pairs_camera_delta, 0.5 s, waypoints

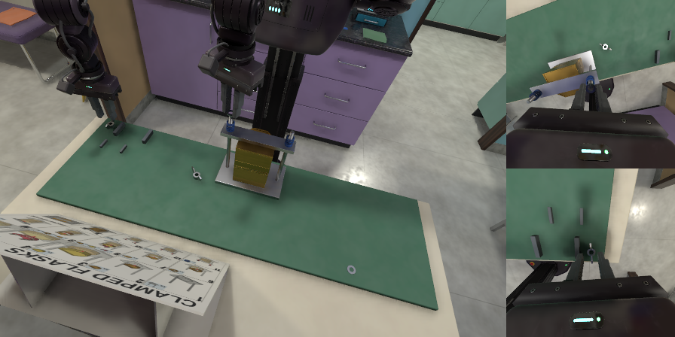R -423 -158 762, -12 62 77, -99 -17 -2, 27. L -48 -132 587, -12 62 77, -82 -50 27, 18. Base. Camera 1466, 12 -62 -77

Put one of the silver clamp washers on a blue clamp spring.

R: position x=+0 y=+0 z=+0 | L: position x=-1 y=+6 z=+10 grip=-10 | base forward=+0 left=+0 turn_left=+0.0
